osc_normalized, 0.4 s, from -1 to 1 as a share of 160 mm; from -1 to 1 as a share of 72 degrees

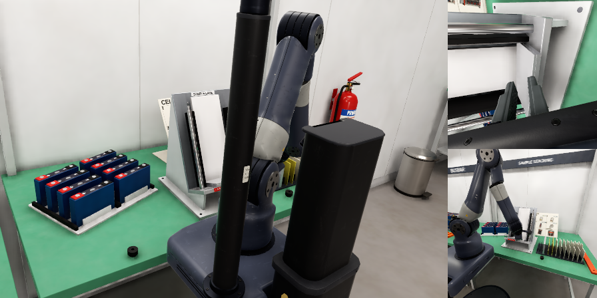R 318 -239 152, 73 11 -68, -62 -31 -72, 18. Base. Camera -506 548 704, 71 -58 -40, -60 -80 8

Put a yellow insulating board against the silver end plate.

[0.087, -0.308, 0.036, -0.094, 0.087, 0.173, 0.67, 0.000, 0.000, 0.000]
